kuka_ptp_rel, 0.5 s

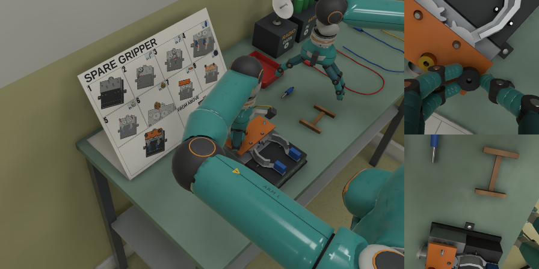R joints 75 70 -50 104 89 -97 -148, 471 -273 138, 0 0 -100, -95 -31 0, 126, tips 0 -90 136, 12 89 137, -12 89 138. L joints 100 30 -80 79 -89 83 -164, 498 -13 83, 0 0 -100, -59 81 0, 19, tips 0 17 146, 12 -18 146, -12 -19 147. Torso joints 462. Base. Camera 79 566 915, 45 -48 -75, -71 -71 3

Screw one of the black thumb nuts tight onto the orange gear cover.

L: PTP_REL {A1 0.16, A2 -0.15, A3 -0.10, A4 0.14, A5 0.00, A6 -0.02, A7 30.60}
L: GRIP(33.2)
L: SET_thumb({thumb_x 0.0, thumb_y 12.5, thumb_z 1.4})
L: SET_index({index_x 0.0, index_y -11.4, index_z 1.3})
L: SET_middle({middle_x 0.0, middle_y -8.0, middle_z 1.2})
